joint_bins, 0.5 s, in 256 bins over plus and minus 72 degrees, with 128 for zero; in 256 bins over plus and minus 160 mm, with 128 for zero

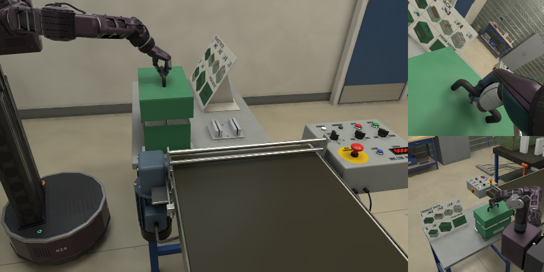R joints 110 67 -120 105 62 -52 58, 537 -317 178, 2 -1 -100, 99 -13 2, 0, tips 13 34 103, 18 42 105, 4 38 102, -10 38 102, -23 46 91. Torso joints 716. Base. Camera 222 -1408 621, 35 76 -54, 92 -40 3

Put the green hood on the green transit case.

124 127 128 127 124 130 131 0 128 127 129 128 128 128 128 128 128 128 128 128 129 128 128 128 128 128 128
